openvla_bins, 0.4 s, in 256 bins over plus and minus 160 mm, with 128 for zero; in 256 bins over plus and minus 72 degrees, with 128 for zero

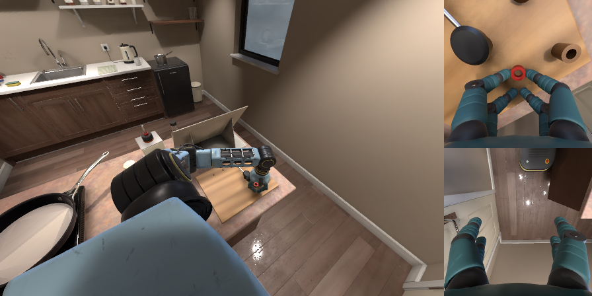R 494 249 169, 0 71 71, -53 -60 60, 112, tips 19 -66 131, 19 66 131, -19 66 131, -19 -66 131. L 167 190 719, 1 71 71, 99 9 -9, 21, tips 19 19 131, 19 -19 131, -19 -7 131, -19 11 132. Base. Head 58 45. Camera 1581, 0 -71 -71

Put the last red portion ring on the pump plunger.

128 128 128 128 128 128 255 128 128 128 128 128 128 128 128 128 128 128 128 128 123 123 128 128 128 10 128 125 127 128 134 126 128 131 125 128 125 125 128 128 128 128 128
